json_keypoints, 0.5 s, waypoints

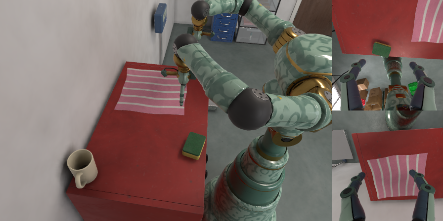R 375 -224 1100, 0 0 -100, -1 100 0, 71, tips 0 -42 97, 0 40 97. L 398 101 1141, -2 0 -100, 0 -100 0, 71, tips 0 41 97, 0 -40 97. Camera 369 668 1660, 10 -68 -73, -99 -15 1
{"right": {"points": [375.4, -223.7, 1220.0, 375.4, -269.1, 1100.0, 374.7, -178.3, 1100.0], "thumb": [0.0, -41.9, 96.9], "index": [0.0, 39.9, 97.5]}, "left": {"points": [399.5, 101.5, 1261.3, 397.7, 56.1, 1141.4, 397.3, 146.8, 1141.4], "thumb": [0.0, 41.4, 96.9], "index": [0.0, -40.2, 97.3]}}

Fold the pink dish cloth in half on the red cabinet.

{"right": {"points": [405.5, -272.2, 1172.3, 407.0, -301.5, 1052.2, 404.6, -241.7, 1052.5], "thumb": [0.0, -28.1, 96.4], "index": [0.0, 19.5, 96.9]}, "left": {"points": [421.1, 14.5, 1189.0, 407.2, -16.5, 1070.0, 404.4, 44.0, 1070.0], "thumb": [0.0, 29.0, 96.3], "index": [0.0, -19.8, 96.8]}}
